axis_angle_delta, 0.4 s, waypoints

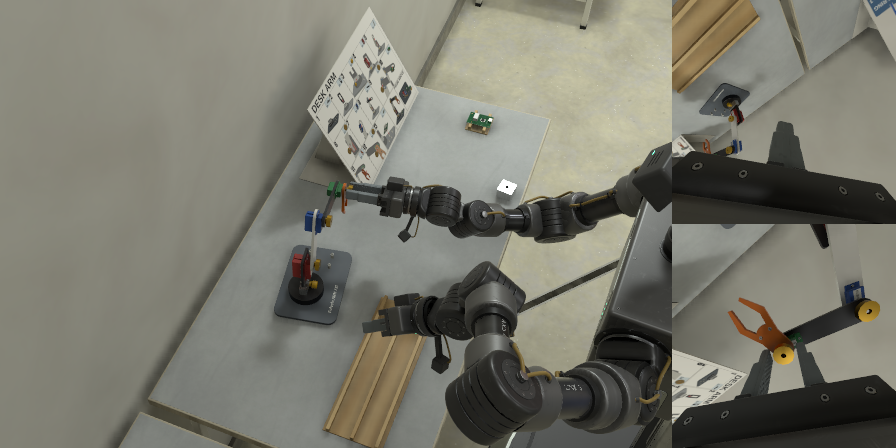R 728 -88 210, 98 21 3, -20 88 42, 34. L 509 302 347, 76 7 -64, 43 68 59, 0. Base. Camera 179 1030 1657, 29 -55 -78, -90 -43 -3

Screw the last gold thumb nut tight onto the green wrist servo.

right position: 0.0 0.0 0.1; rotation: -0.97 -0.23 -0.03 48.2
left position: 0.0 0.0 0.0; gripper: 0.1
base: 0.0 0.0 0.0
